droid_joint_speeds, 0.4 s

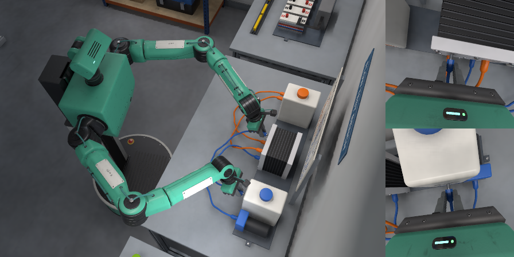R joints 101 41 -107 87 -102 69 -118, 740 -275 136, 38 -8 -92, -21 -98 0, 16. L joints 92 13 -93 63 78 -70 41, 802 34 137, 38 -8 -92, -20 -98 0, 16. Torso joints 629. Base. Camera 748 -791 1564, -17 48 -86, 97 22 -7

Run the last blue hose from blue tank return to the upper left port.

[-0.02, -0.04, 0.01, -0.11, 0.02, -0.02, -0.07, 1.00, -0.02, -0.07, 0.02, -0.16, 0.02, 0.01, -0.09, 1.00, 0.000, 0.000, 0.000, 0.000]
